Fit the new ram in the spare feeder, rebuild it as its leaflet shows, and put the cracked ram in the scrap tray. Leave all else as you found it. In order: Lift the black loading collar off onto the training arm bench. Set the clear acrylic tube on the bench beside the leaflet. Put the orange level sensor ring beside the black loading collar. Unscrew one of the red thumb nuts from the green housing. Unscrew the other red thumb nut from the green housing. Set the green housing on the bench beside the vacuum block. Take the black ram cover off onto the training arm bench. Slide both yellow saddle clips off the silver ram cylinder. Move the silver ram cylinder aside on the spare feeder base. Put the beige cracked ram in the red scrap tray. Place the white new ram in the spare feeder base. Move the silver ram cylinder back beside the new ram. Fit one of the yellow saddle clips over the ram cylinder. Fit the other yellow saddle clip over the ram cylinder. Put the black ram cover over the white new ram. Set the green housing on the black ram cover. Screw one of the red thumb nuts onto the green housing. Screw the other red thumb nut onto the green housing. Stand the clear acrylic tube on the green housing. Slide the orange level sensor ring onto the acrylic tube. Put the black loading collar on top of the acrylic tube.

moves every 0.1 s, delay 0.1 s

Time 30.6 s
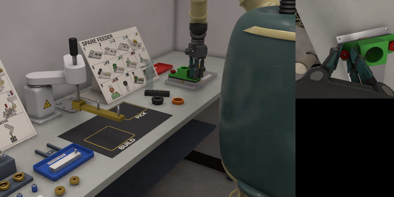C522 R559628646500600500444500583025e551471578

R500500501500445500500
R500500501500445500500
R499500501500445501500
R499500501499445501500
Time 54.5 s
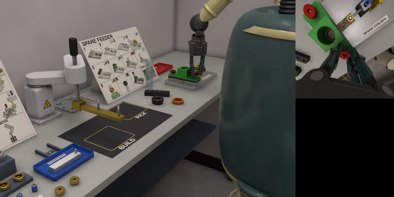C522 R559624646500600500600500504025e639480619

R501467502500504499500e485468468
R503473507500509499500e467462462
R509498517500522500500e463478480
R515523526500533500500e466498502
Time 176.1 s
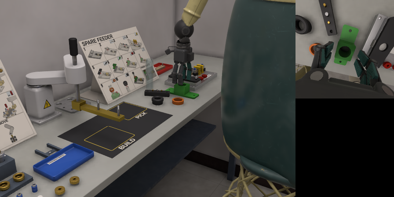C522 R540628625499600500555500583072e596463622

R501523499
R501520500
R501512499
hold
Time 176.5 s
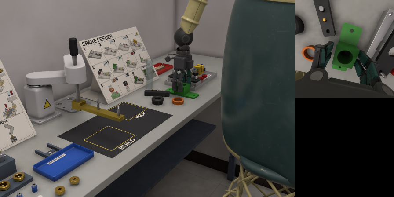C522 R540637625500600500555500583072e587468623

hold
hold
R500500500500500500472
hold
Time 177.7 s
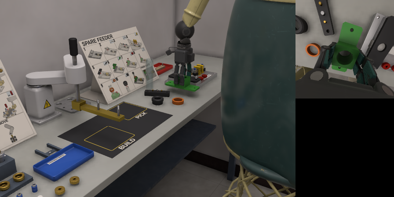C522 R541627628499600500555500583056e597465623

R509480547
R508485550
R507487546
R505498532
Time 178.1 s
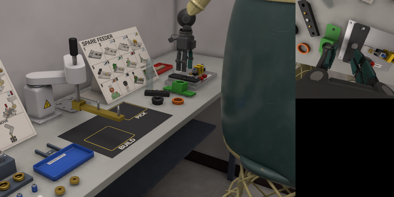C522 R544618648499600499555501583044e619468629

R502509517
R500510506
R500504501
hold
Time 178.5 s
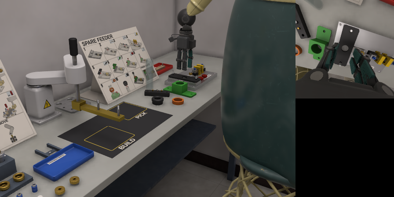C522 R545620655500600500555501583044e622472632

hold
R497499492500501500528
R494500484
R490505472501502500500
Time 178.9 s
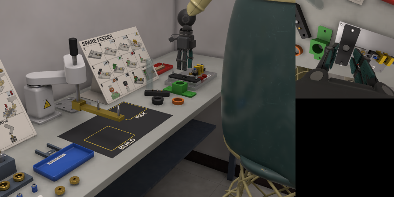C522 R545620653499600500556501583049e621472631

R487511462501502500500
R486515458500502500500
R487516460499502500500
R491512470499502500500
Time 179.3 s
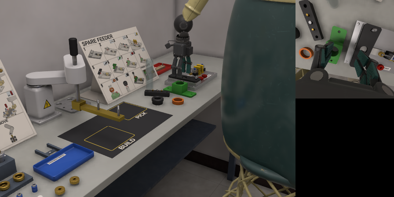C522 R540625637500600501558500581072e607467627

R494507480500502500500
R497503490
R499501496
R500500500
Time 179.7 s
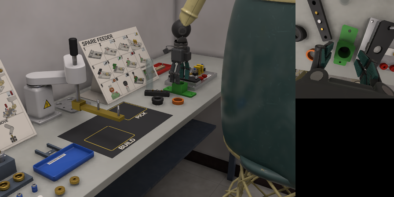C522 R538628630500600501560499580072e595465624

hold
hold
hold
R500509499
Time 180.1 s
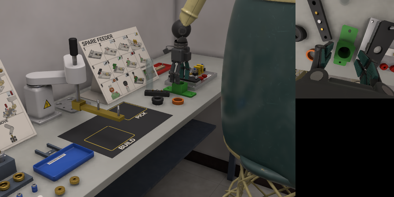C522 R537628630500600500560500580072e596466624

R501518498500499500500
R501521498
R501518498
R501510499
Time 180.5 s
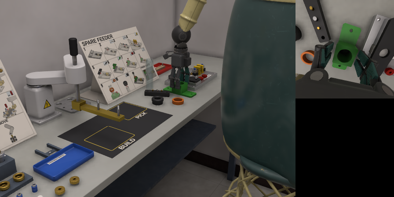C522 R538636629500600500559500580072e590469625

hold
hold
R500500499500500500472
hold
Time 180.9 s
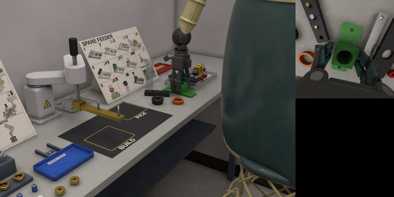C522 R538637629500600500560500580072e587470625

hold
hold
R500498500
R500489500
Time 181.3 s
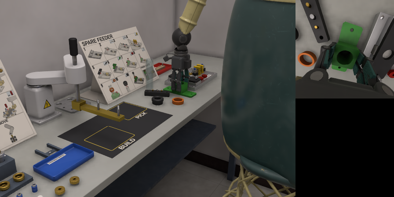C522 R538637629500600500559500580056e587470625

R501478502
R504466510
R506460520500499500500
R509465532500498500500
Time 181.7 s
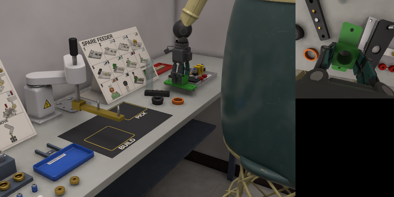C522 R539626632500600500559500581056e597466625

R512474541500498500500
R513483544500498500500
R512490541500498499500
R508502527500498499500
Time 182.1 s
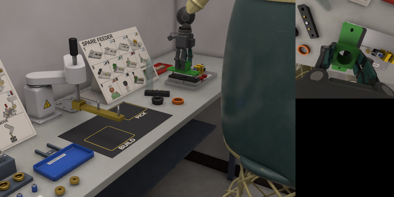C522 R544616650499600500557501582056e619468628

R503512512
R500511503
R499503500501500500500
hold
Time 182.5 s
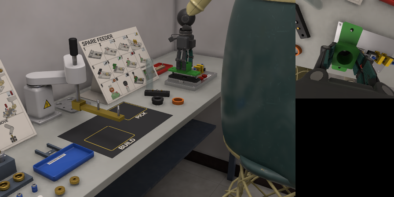C522 R545620655500600500555500583056e621472632

hold
R501502498
R502504498
R502505499
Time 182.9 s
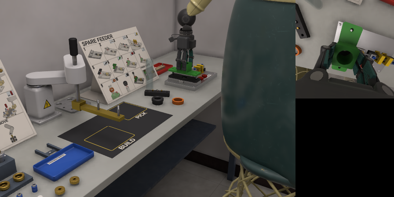C522 R546620655500600500555500583056e621472632

R501505499
hold
R500501499
hold
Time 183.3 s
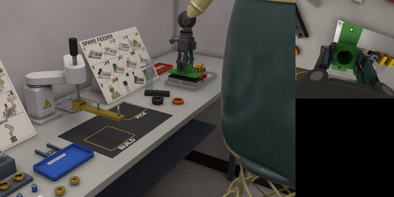C522 R546622655500600500555500583056e620473632

hold
R500504500
R499509500
R499510500
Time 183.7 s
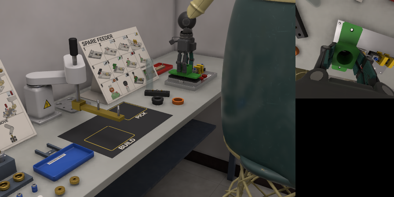C522 R546624655500600500555500583056e619473633

R500508501
hold
R500501500
hold
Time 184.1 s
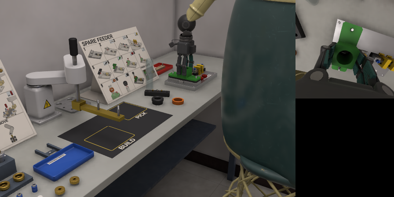C522 R546627655500600500555500583056e618475634

hold
R500501500500501500516
hold
hold
hold
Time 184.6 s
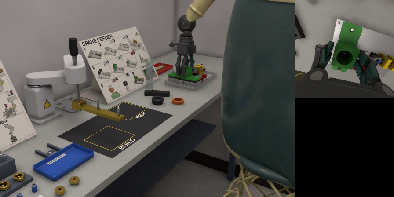C522 R546627655500600500556500583072e617475634

R500494499
R501485500
R502474500500501500500
R503463498500504500500
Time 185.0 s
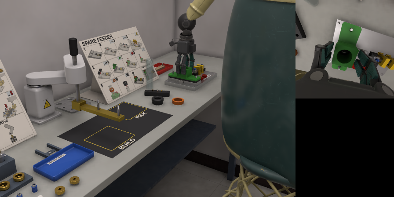C522 R546624655500600500556500583072e619474633

R507461499500515500500
R514467502500531500500
R520480504500543499466
R522494505500548499500
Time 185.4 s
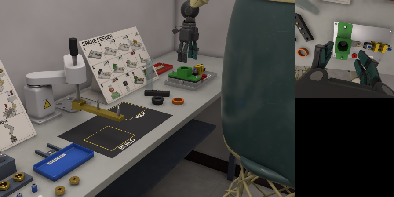C522 R550609656499600500574500567072e626464625

R522504506500550499500
R523508506500550500500
R523514505500549500500
R522523504500547499500
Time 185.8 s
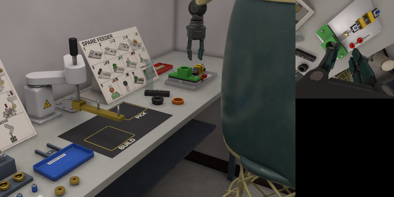C522 R559609658500600500600500499038e619455617

R516533503500537499500
R509540502500522500500
R504537501500510500500
R502528500
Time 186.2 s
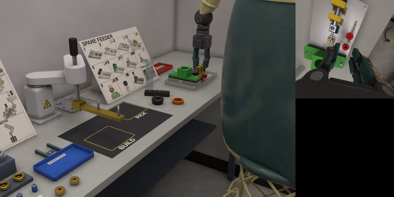C522 R566623660500600500585500447038e606459620

R500516499
hold
R500500499
hold
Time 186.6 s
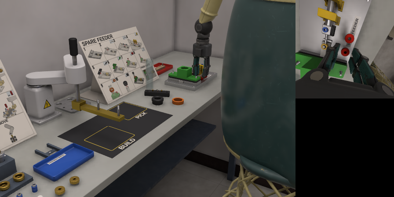C522 R567631660500600500583500445038e601464624

hold
R501505498
R501510497
R501512498
